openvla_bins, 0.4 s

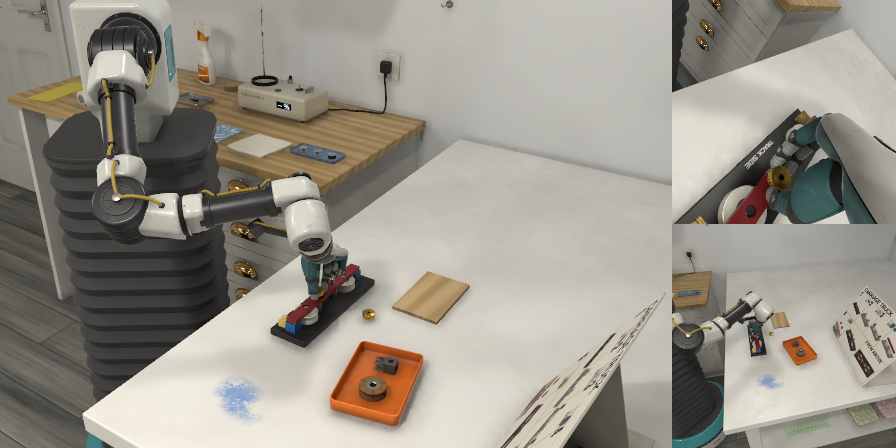R -37 128 1379, -1 88 47, 26 -45 85, 17, tips 15 30 124, 24 61 126, 6 62 126, -10 41 57, -21 41 52. Base. Camera 825, 1 -88 -47

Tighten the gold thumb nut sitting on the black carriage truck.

128 129 128 128 178 155 6 128 128 128 128 127 128 128 128 128 127 129 127 128 129 127 128 128 128
